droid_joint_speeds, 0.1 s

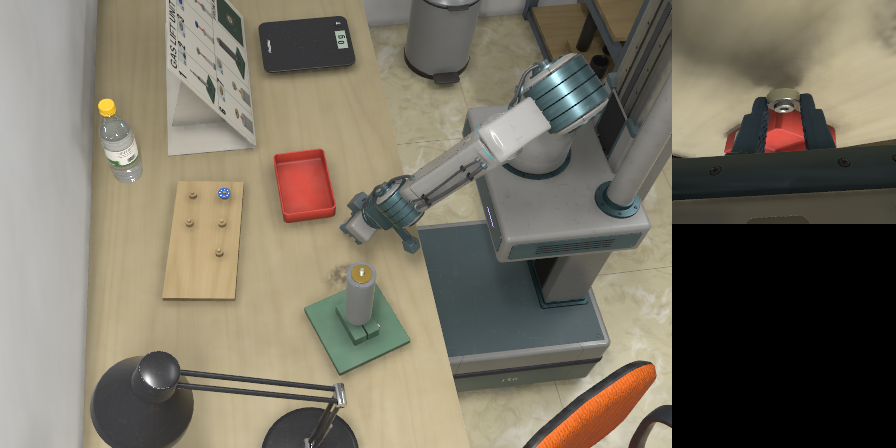R joints -69 40 -44 127 -15 21 90, 457 118 40, 30 -43 -85, 69 71 -11, 28. Torso joints 456. Camera 625 968 1341, -9 -54 -83, -99 13 2

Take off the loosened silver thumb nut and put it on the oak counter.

[0.70, -0.24, 0.65, -0.29, 0.11, 0.43, -0.81, 1.00, 0.000]
